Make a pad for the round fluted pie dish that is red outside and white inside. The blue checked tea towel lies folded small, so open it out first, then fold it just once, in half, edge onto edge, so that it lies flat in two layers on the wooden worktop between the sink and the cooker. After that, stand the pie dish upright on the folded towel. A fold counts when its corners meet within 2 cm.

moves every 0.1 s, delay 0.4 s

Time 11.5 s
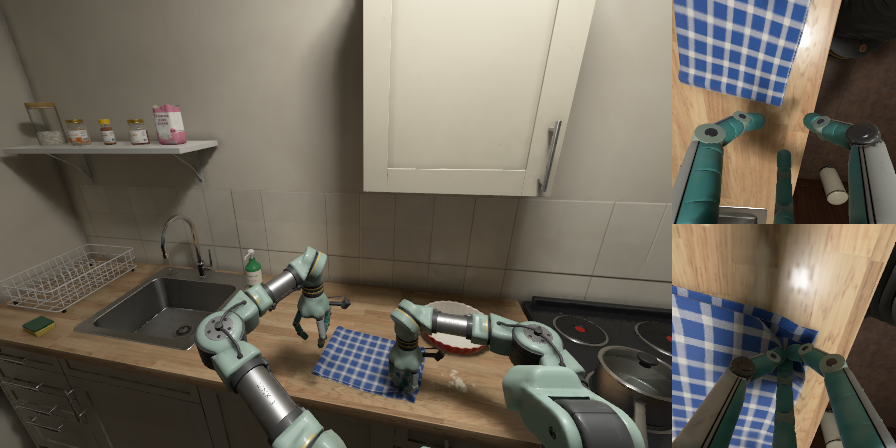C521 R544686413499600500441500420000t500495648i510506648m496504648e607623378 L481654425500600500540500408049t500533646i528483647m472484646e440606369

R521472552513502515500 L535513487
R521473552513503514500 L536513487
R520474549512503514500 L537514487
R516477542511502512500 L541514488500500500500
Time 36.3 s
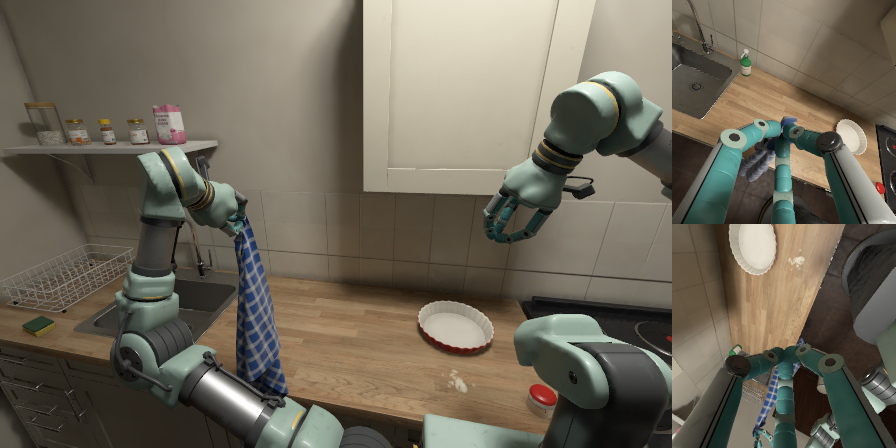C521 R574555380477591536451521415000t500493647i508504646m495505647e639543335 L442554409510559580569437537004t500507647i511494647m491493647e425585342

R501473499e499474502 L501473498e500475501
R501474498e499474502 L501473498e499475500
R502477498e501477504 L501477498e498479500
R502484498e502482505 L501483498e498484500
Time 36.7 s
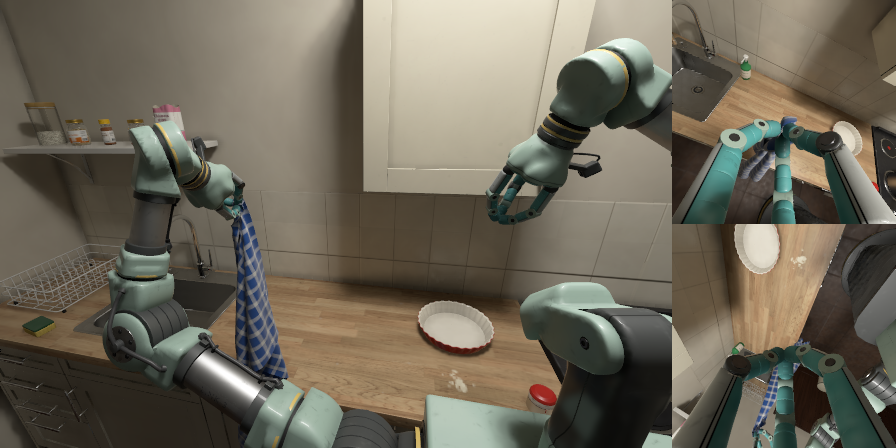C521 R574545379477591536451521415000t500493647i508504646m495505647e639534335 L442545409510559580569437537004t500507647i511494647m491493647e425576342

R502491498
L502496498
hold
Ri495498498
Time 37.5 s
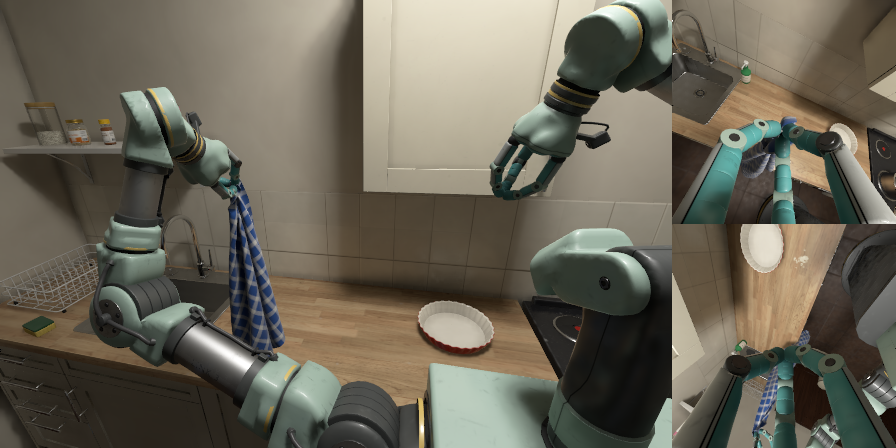C521 R574535380477591536451521415000t500493647i508504646m495505647e641523336 L442535409510559580569437537004t500507647i511494647m491493647e424566342

hold
hold
hold
hold
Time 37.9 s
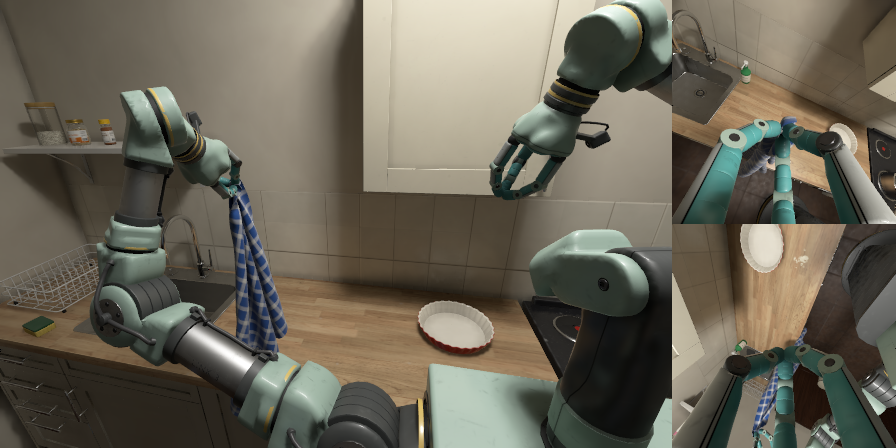C521 R574535380477591536451521415000t500493647i508504646m495505647e640523336 L443535409510559580569437537004t500507647i511494647m491493647e424566342

hold
hold
hold
hold
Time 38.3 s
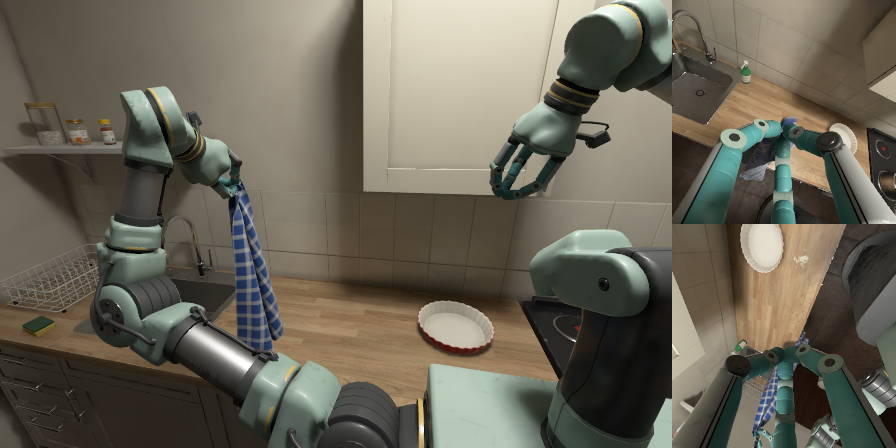C521 R574535380477591536451521415000t500493647i508504646m495505647e640523336 L443535409510559580569437537004t500507647i511494647m491493647e424566342

hold
hold
hold
hold
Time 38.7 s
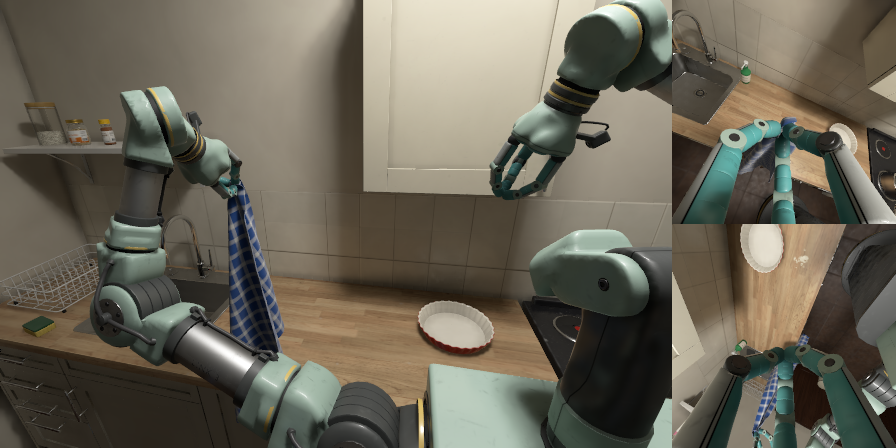C521 R574535380477591536451521415000t500493647i508504646m495505647e640523336 L443535409510559580569437537004t500507647i511494647m491493647e424566342

hold
hold
hold
hold
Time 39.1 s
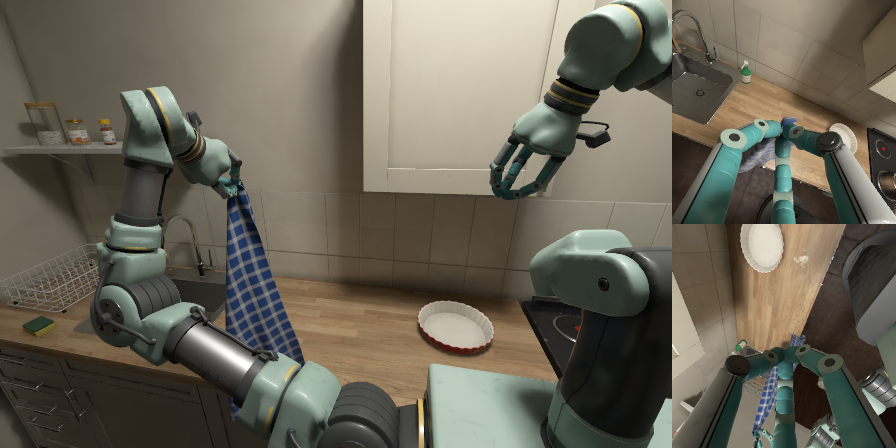C521 R574535380477591536451521415000t500493647i508504646m495505647e640523336 L443535409510559580569437537004t500507647i511494647m491493647e424566342

hold
hold
hold
hold
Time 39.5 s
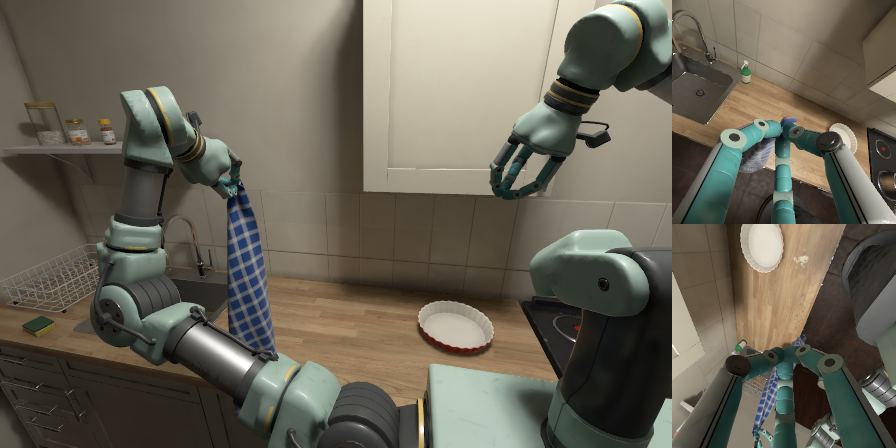C521 R574535380477591536451521415000t500493647i508504646m495505647e640523336 L443535409510559580569437537004t500507647i511494647m491493647e424566342

hold
hold
hold
hold
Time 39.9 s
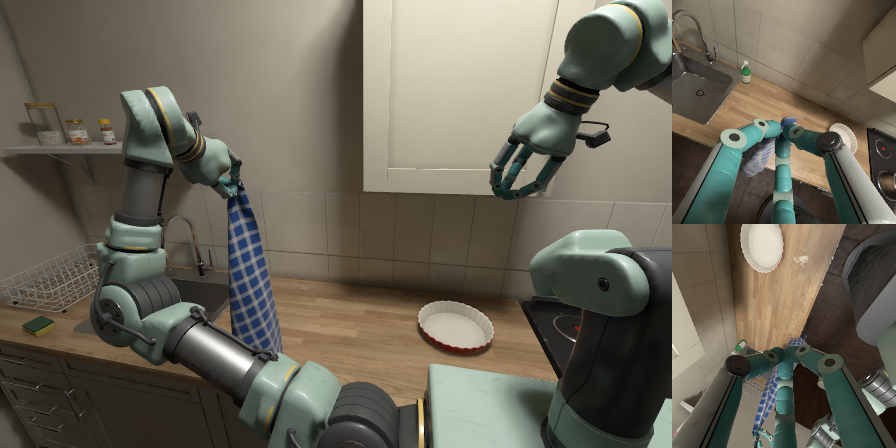C521 R574535380477591536451521415000t500493647i508504646m495505647e640523336 L443535409510559580569437537004t500507647i511494647m491493647e424566342

hold
hold
hold
hold
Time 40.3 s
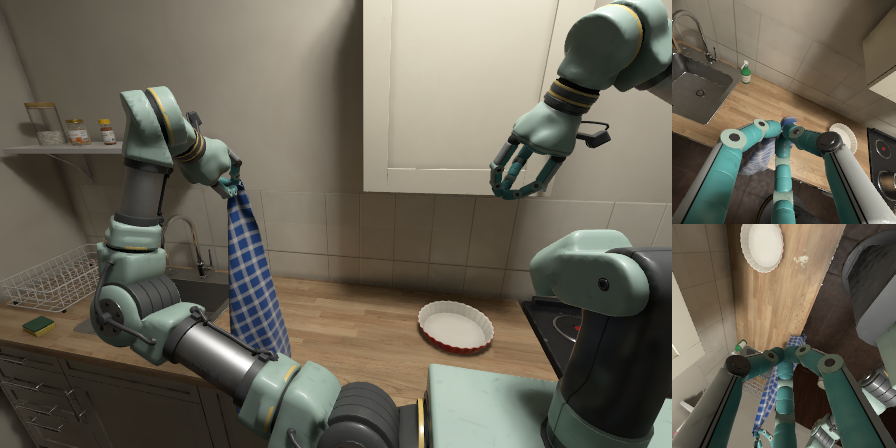C521 R574535380477591536451521415000t500493647i508504646m495505647e640523336 L443535409510559580569437537004t500507647i511494647m491493647e424566342

hold
L501498498
hold
hold
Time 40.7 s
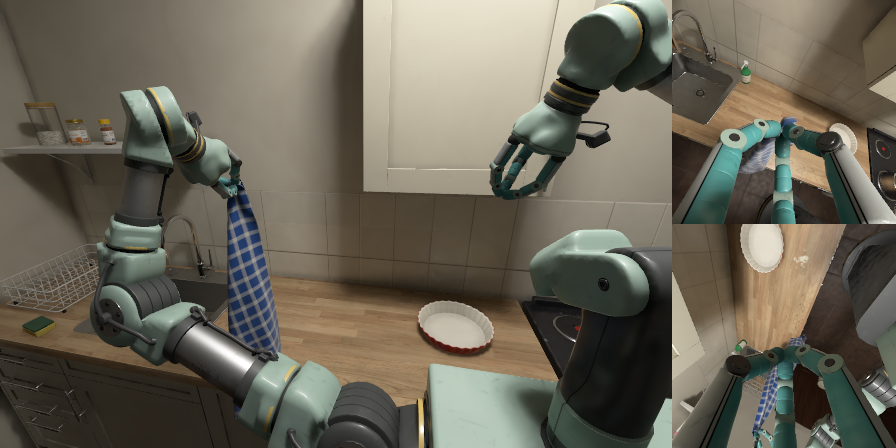C521 R574535380477591536451521415000t500493647i508504646m495505647e640523336 L443535409510559580569437537004t500507647i511494647m491493647e424566342

hold
hold
hold
hold
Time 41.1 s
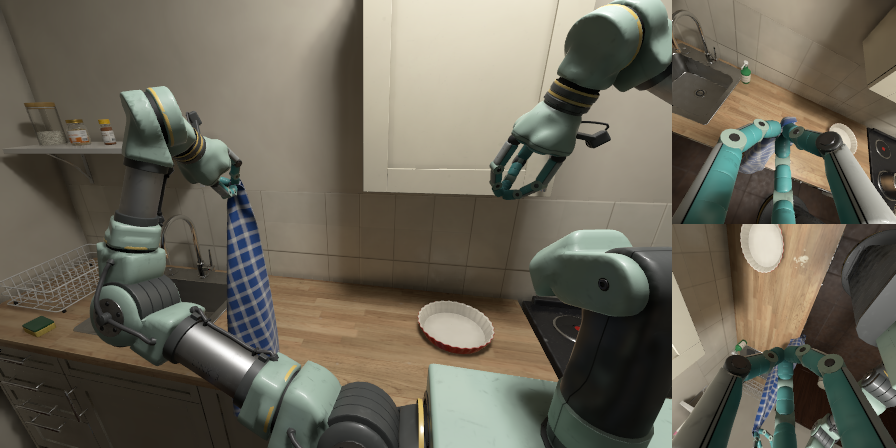C521 R574535380477591536451521415000t500493647i508504646m495505647e640523336 L443535409510559580569437537004t500507647i511494647m491493647e424566342

hold
hold
hold
hold
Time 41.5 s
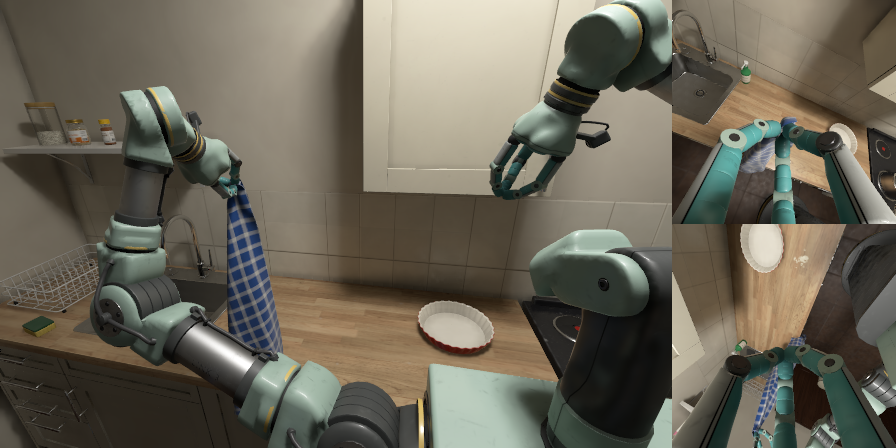C521 R574535380477591536451521415000t500493647i508504646m495505647e640523336 L443535409510559580569437537004t500507647i511494647m491493647e424566342

hold
hold
hold
hold
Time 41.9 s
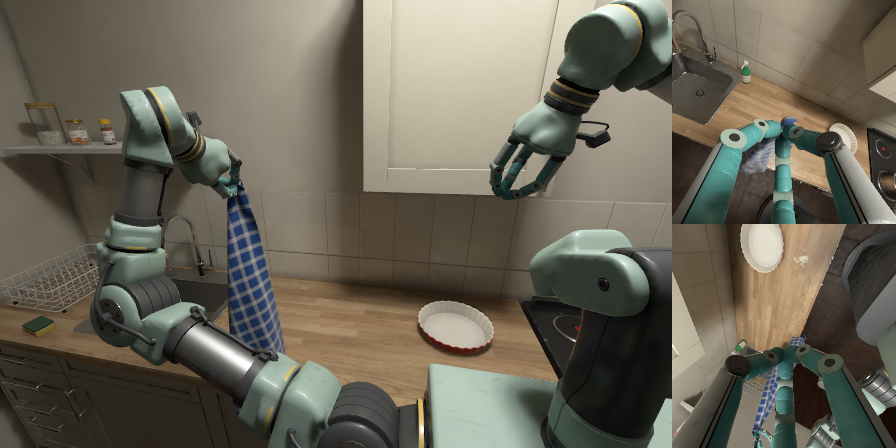C521 R574535380477591536451521415000t500493647i508504646m495505647e640523336 L443535409510559580569437537004t500507647i511494647m491493647e424566342

hold
hold
hold
hold
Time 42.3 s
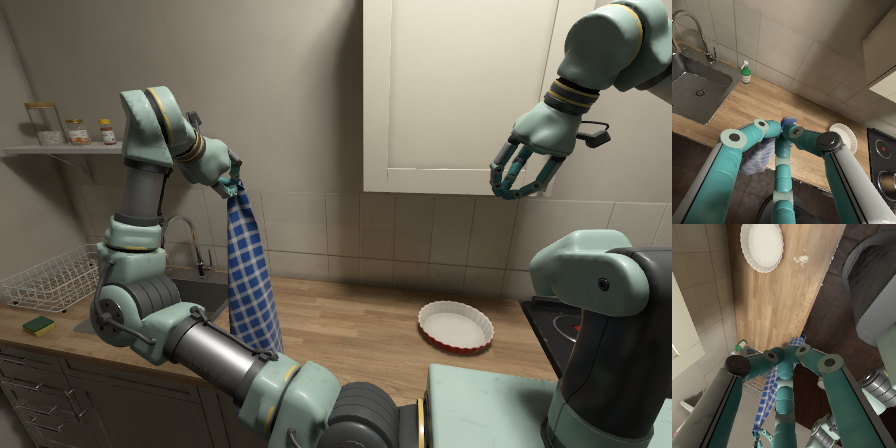C521 R574535380477591536451521415000t500493647i508504646m495505647e640523336 L443535409510559580569437537004t500507647i511494647m491493647e424566342

hold
hold
hold
hold
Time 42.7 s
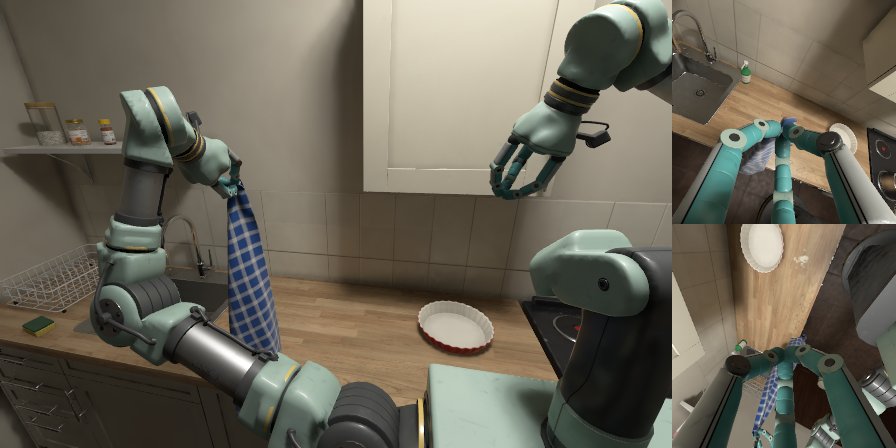C521 R574535380477591536451521415000t500493647i508504646m495505647e640523336 L443535409510559580569437537004t500507647i511494647m491493647e424566342

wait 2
R511520501501499505500 L511486497502505504500
R521540505502497510500t500498499i501501499m499501499 L522474496504509507500
R530558508502496514500t500482501i513508501m484509501 L532463496506513510500
R534561509502495515500t500469501i523514501m475514501 L537461497506514511500
R534561508502495515500t500475500i523514501m474515501 L536461497507514512500
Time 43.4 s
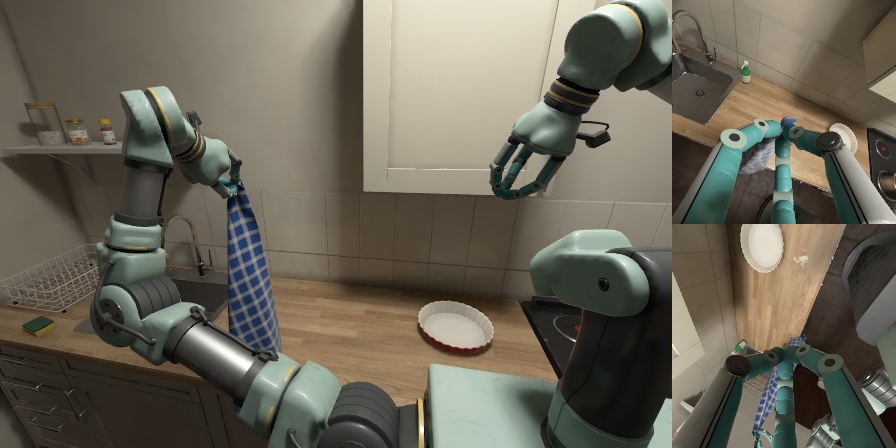C521 R574535380477591536451521415000t500493647i508504646m495505647e640523336 L443535409510559580569437537004t500507647i511494647m491493647e424566342

R531561507502495514500t500483499m482509500 L532462495507514511500
R528560506502495514500t500494499m491504499 L529462495507514511500
R527560506502495514500 L528462495506514511500
R527560507502495514500 L530464496506514511500
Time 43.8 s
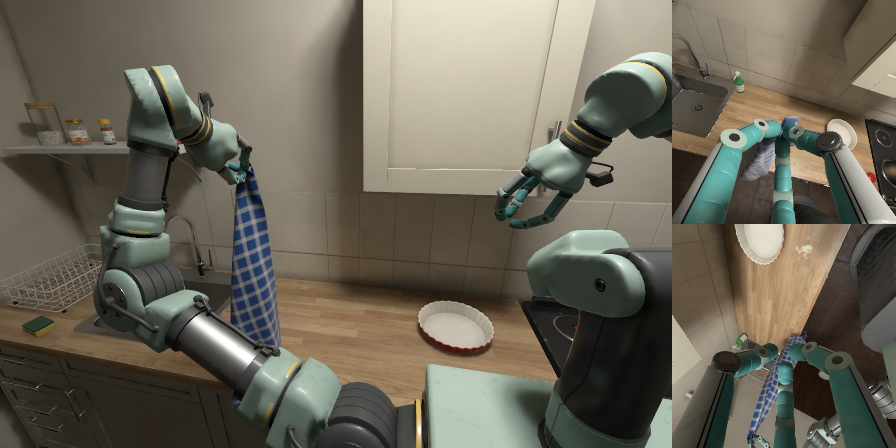C521 R582551382465586537452517414025t500477648i517509647m484511647e659540343 L451525409515556582578443525004t500506647i511494647m491493647e428558344

R527558507502496514500 L535467497506515511500
R523554506502496513500m500499500 L539473500507515511500
R517548505502496512500t500501500 L542480502507515512500
R511543503502496510500m501499500 L543488504507515512500
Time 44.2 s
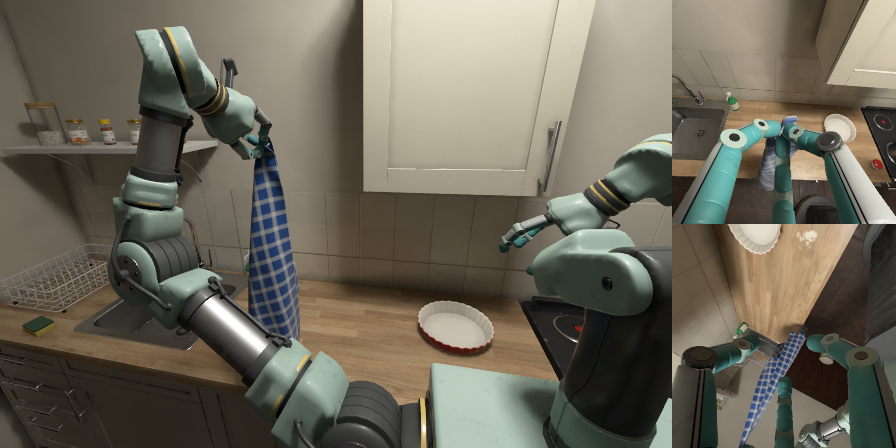C521 R591572385448577537454512412061t500461647i533519647m467520647e677565344 L462513408522552583588453506004t500506647i511494647m491493647e433549345

R506540503502497509500 L544494505507516512500
R503538502502497509500 L545496506507516512500
R502537502501497509500 L545497507507516512500
R503537502501497509500 L546497507507516512500
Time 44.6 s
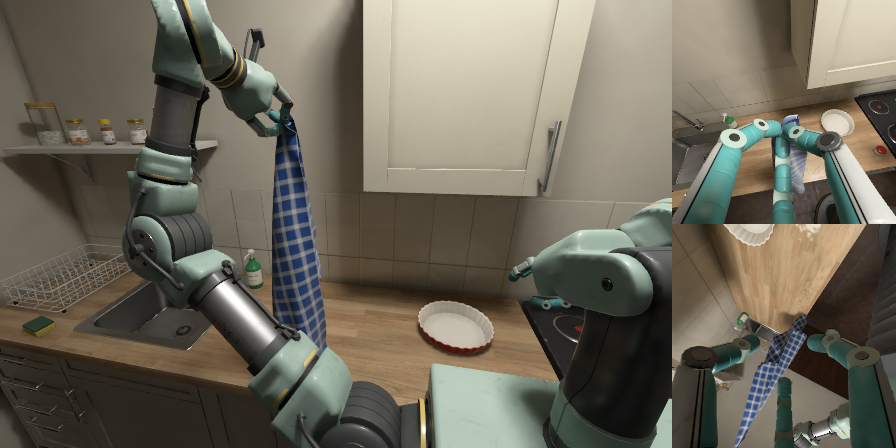C521 R599591387435567537457508410061t500461647i533519647m466520647e688589336 L474503407530549582593465487004t500506647i511494647m491493647e440541347

R504537502501497509500 L547496507507516512500
R505537502502497509500 L548496506507516512500
R504537502502497509500 L547496506507516512500
R504537502502498509500 L546497506507516512500
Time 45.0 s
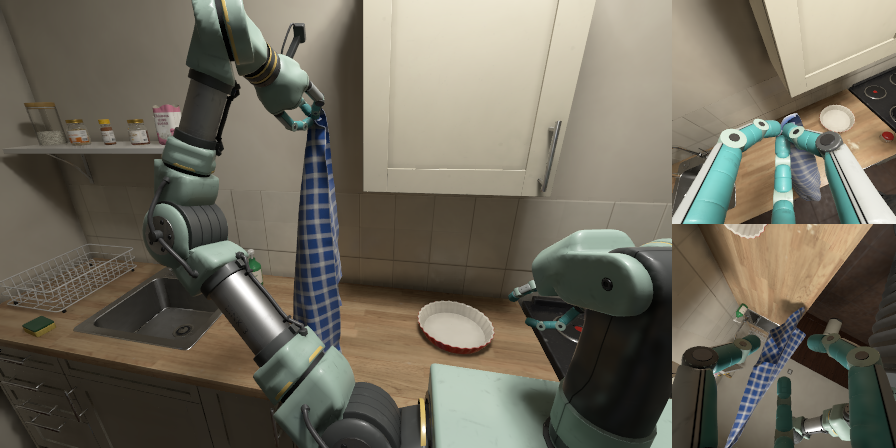C521 R600604388427558535460506408060t500462647i533519647m467519647e692604329 L490502409538547580593480468004t500506647i511494647m491493647e445539352

R503537502501498509500 L546497507507516512500
R503536501501498509500 L545497507507516512500
R503535502501497509500 L544496507507516511500
R502531501502497508500 L540497505506514510500
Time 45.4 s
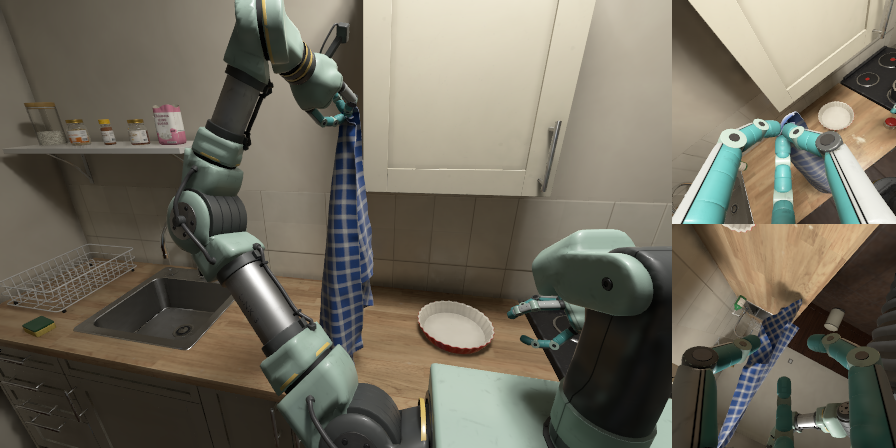C521 R602617390420550533463503407060t500462647i533519647m467519647e693615323 L506501412546546576587497450004t500506647i511494647m491493647e451536357

R501526501502498506500 L535497505505512509500
R500521500501499505500 L530498503505510508500
R500517500501499504500 L525498503504509507500e520497513
R500514500500499504500 L523499502504509506500
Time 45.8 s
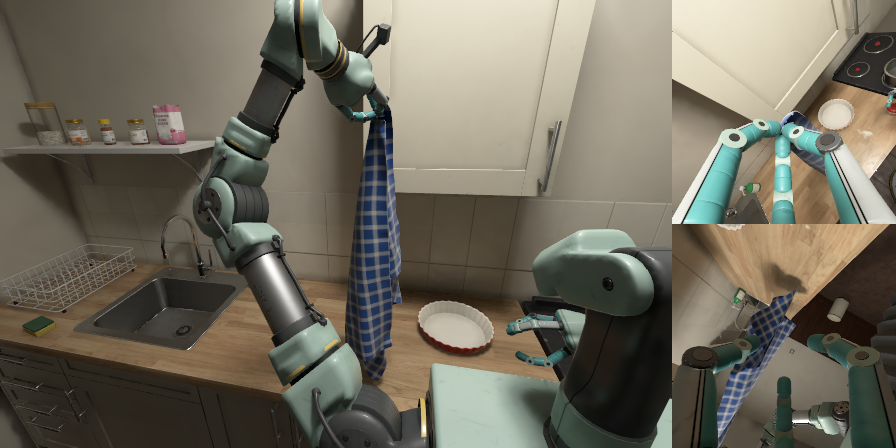C521 R603631391413539531466501406060t500462647i533519647m467519647e692628315 L524500414554548570573515433004t500506647i511494647m491493647e461533363

R500512500501499503500 L521498502503508505500
L514499502
R499504499
L501499498501501500500
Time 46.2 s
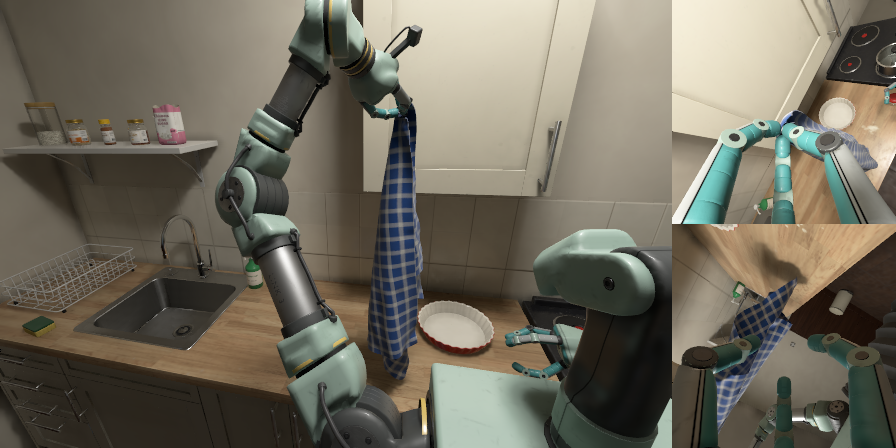C521 R603638391411533531468500405060t500462647i533519647m467519647e690632313 L534500415557549566564524427004t500506647i511494647m491493647e466531365

hold
hold
hold
hold
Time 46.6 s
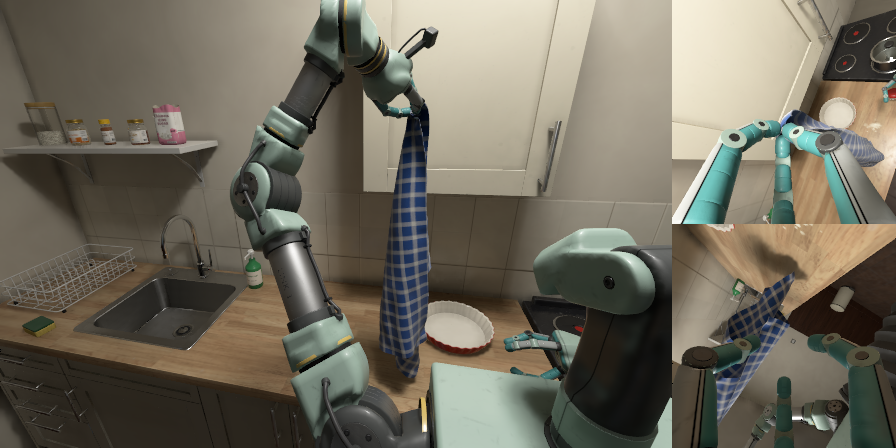C521 R603641392410531530468500405060t500462647i533519647m467519647e689635312 L540500416559550563557529423004t500506647i511494647m491493647e471530367

R499498500 L499499500
R499498501 L498499501
hold
R499499500
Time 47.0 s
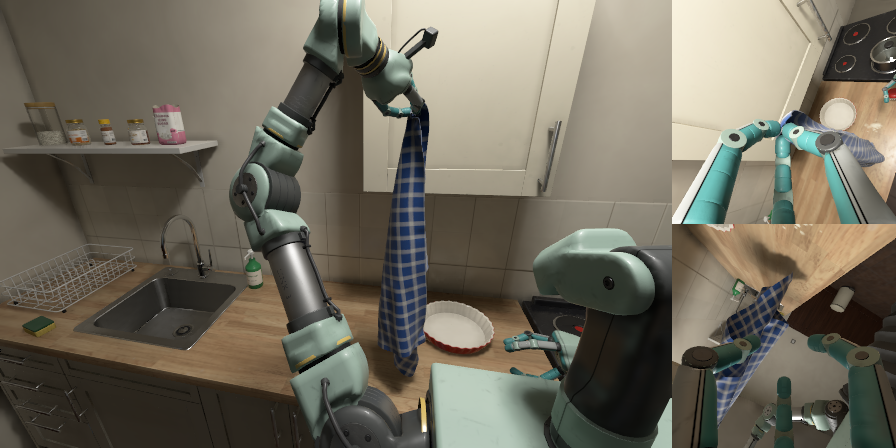C521 R603641391410531530468500405060t500462647i533519647m467519647e689635312 L540500416560549563557529423004t500506647i511494647m491493647e471531367

hold
R499499499
L499499498
hold
